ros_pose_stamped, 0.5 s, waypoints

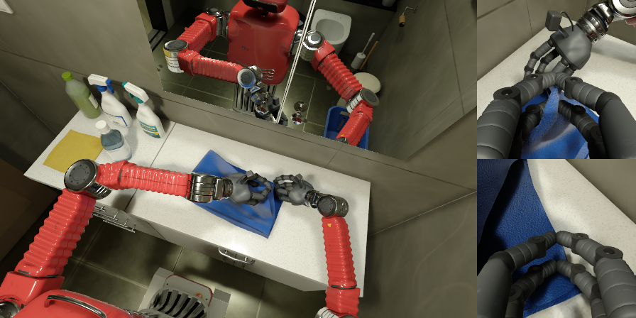R 677 -275 64, 37 70 -61, 88 -47 0, 0, tips 18 -6 146, 18 6 147, -18 6 147, -18 -6 146. L 583 -223 186, 46 -69 -56, -83 -56 0, 0, tips 18 4 147, 18 -6 148, -18 -9 148, -18 7 148. Camera 257 -206 922, 48 11 -87, 32 -95 5
right_pose: {position: {x: 0.6767, y: -0.2751, z: 0.0636}, orientation: {x: -0.770, y: -0.462, z: -0.377, w: 0.226}}
right_gripper: {position: 0.0000}
right_thumb: {thumb_x: 0.0182, thumb_y: -0.0059, thumb_z: 0.1465}
right_index: {index_x: 0.0184, index_y: 0.0064, index_z: 0.1472}
right_middle: {middle_x: -0.0184, middle_y: 0.0061, middle_z: 0.1465}
right_ring: {ring_x: -0.0184, ring_y: -0.0062, ring_z: 0.1465}
left_pose: {position: {x: 0.5827, y: -0.2232, z: 0.1857}, orientation: {x: 0.779, y: -0.415, z: 0.414, w: 0.223}}
left_gripper: {position: 0.0000}
left_thumb: {thumb_x: 0.0185, thumb_y: 0.0035, thumb_z: 0.1466}
left_index: {index_x: 0.0184, index_y: -0.0055, index_z: 0.1482}
left_middle: {middle_x: -0.0184, middle_y: -0.0087, middle_z: 0.1478}
left_ring: {ring_x: -0.0184, ring_y: 0.0072, ring_z: 0.1476}

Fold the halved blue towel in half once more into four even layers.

right_pose: {position: {x: 0.6750, y: -0.2851, z: 0.0620}, orientation: {x: -0.770, y: -0.462, z: -0.377, w: 0.226}}
right_gripper: {position: 0.0107}
right_thumb: {thumb_x: 0.0182, thumb_y: -0.0149, thumb_z: 0.1469}
right_index: {index_x: 0.0184, index_y: 0.0140, index_z: 0.1477}
right_middle: {middle_x: -0.0184, middle_y: 0.0144, middle_z: 0.1469}
right_ring: {ring_x: -0.0184, ring_y: -0.0140, ring_z: 0.1469}
left_pose: {position: {x: 0.5826, y: -0.2232, z: 0.1858}, orientation: {x: 0.779, y: -0.415, z: 0.414, w: 0.223}}
left_thumb: {thumb_x: 0.0185, thumb_y: -0.0216, thumb_z: 0.1305}
left_index: {index_x: 0.0184, index_y: 0.0342, index_z: 0.1194}
left_middle: {middle_x: -0.0184, middle_y: 0.0321, middle_z: 0.1202}
left_ring: {ring_x: -0.0184, ring_y: -0.0315, ring_z: 0.1209}
